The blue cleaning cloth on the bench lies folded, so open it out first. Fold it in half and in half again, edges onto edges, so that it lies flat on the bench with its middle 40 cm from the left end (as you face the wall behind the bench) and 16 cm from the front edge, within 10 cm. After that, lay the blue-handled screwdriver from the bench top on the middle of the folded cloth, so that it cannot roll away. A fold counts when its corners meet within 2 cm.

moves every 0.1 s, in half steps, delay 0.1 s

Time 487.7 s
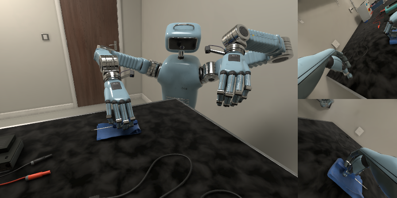C522 R482575377501600500538500407012t516574627i525603628m506602628r489599622l472598606e440529482 L562548373500600500535500594027t516433626i524389627m506389627r488389622l472386606e644516439

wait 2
R500500500
Rt501512496i499491498r500499500
Rt500508498i500495499m500498499r500502500l500504500
Rt501502499i500503499m500505499r500507500l500512501
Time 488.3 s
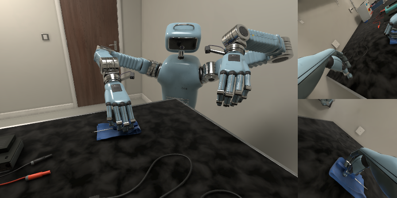C522 R482576378501600500538500407012t516574627i525603628m506602628r489599622l472598606e440529482 L562548373500600500535500594027t516433626i524389627m506389627r488389622l472386606e644516439

Rt501496500i500508500m500510500r500511500l499516500
Rt500492499i500509499m500509499r500511500l501513500
Rt500491499i500507500m500506500l501507499
Rt499492500i500503500
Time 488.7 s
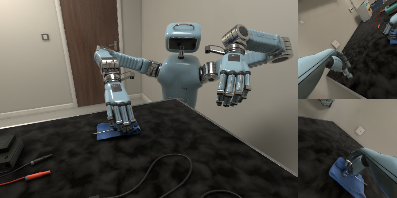C522 R482576378501600500538500407022t517572627i525610628m506611627r489610623l472613607e440529482 L562548373500600500535500594027t516433626i524389627m506389627r488389622l472386606e644516439

Rt499494501
Ri500499500
Rt501503498m500499500
R500496500
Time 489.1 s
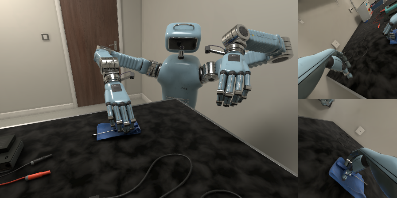C522 R482576378501600500538500407035t515562628i525613627m506613627r489613622l473615606e440529482 L562548373500600500535500594027t516433626i524389627m506389627r488389622l472386606e644516439

R500484500t501500500i500497500m500498500r500493500l500494500e504488500
R499470502t500504499i499493499m500496499r500492500l500493500
R499450506t500508499i499491499m500494499l500493500
R494438513500502500500t500500499i500504500m500503500r500506500l500506500
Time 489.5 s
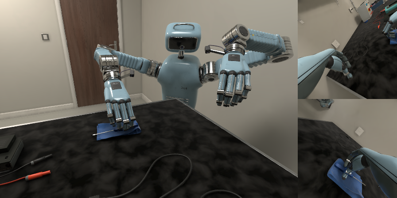C522 R482573378501600500538500407029t516565627i525610627m506611627r489608623l473611606e440527482 L562548373500600500535500594027t516433626i524389627m506389627r488389622l472386606e644516439

R482438534500508500500t500497500
R470448556500516500500t500494501i501508501m500506501r500508500l500508500
R462456573500520500500l500504500
R459460580500522500500t500496499i500503500m500503500r500503500l500503500
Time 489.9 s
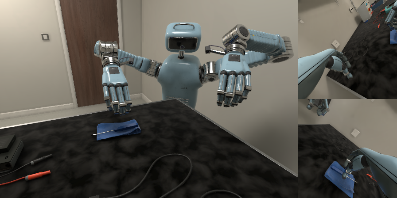C522 R478560384500600500532500405031t516566628i525613627m506613627r489613623l473616606e439523490 L562548373500600500535500594027t516433626i524389627m506389627r488389622l472386606e644516439

R455462583500522500500t500498498e485488586
R455462583502522501500t500499499i500503500m500503500r500503500l500502500
R458464582502522501500t500499500l500502500
R461466575503520499500i500501500
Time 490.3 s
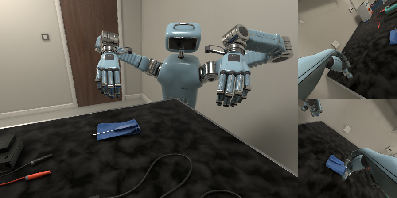C522 R468552402500600499515499401037t516563627i525616627m506616627r489616623l473619606e435521509 L562548373500600500535500594027t516433626i524389627m506389627r488389622l472386606e644516439

R470474556503514499500
R481484536502508501500
R492492516
hold
